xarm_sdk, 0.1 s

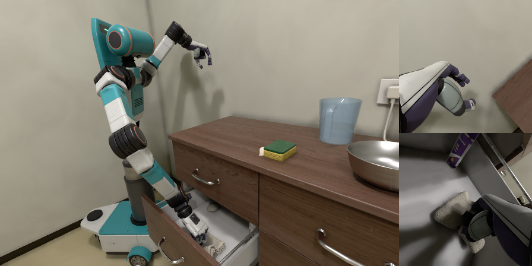R 405 -388 405, -9 -3 -100, 90 -42 -7, 6, tips 16 35 123, 23 58 122, 6 55 124, -8 28 64, -17 31 57. L 465 71 1133, 21 15 -97, -79 -55 -26, 40, tips 15 -20 122, 23 -75 123, 7 -75 123, -8 -32 78, -18 -32 70. Camera 514 -1040 1097, -10 95 -30, 99 8 -8
right.set_servo_cartesian([404.8, -387.8, 405.2, -175.8, 3.8, 65.2])
right.set_gripper_position(57)
right.move_thumb(16.2, 35.3, 122.6)
right.move_index(22.8, 58.3, 121.9)
right.move_middle(6.0, 54.8, 123.6)
right.move_ring(-7.6, 28.4, 64.2)
right.move_little(-17.0, 31.3, 56.6)
left.set_servo_cartesian([465.1, 70.5, 1133.2, -165.1, -0.1, -55.1])
left.set_gripper_position(366)
left.move_thumb(14.6, -20.0, 121.9)
left.move_index(23.5, -75.0, 123.0)
left.move_middle(6.8, -75.1, 122.8)
left.move_ring(-8.5, -31.5, 77.8)
left.move_little(-18.3, -32.1, 70.0)

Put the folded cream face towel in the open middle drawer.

right.set_servo_cartesian([405.4, -388.0, 406.5, -175.8, 3.8, 65.2])
right.set_gripper_position(0)
right.move_thumb(17.2, 51.3, 116.6)
right.move_index(22.6, 53.8, 120.6)
right.move_middle(6.0, 45.8, 119.6)
right.move_ring(-8.7, 29.4, 64.2)
right.move_little(-16.5, 31.4, 57.3)
left.set_servo_cartesian([465.7, 70.4, 1133.1, -165.1, -0.1, -55.1])
left.set_gripper_position(364)
left.move_thumb(14.7, -19.8, 121.9)
left.move_ring(-9.0, -30.8, 76.9)
left.move_little(-17.9, -31.7, 69.8)
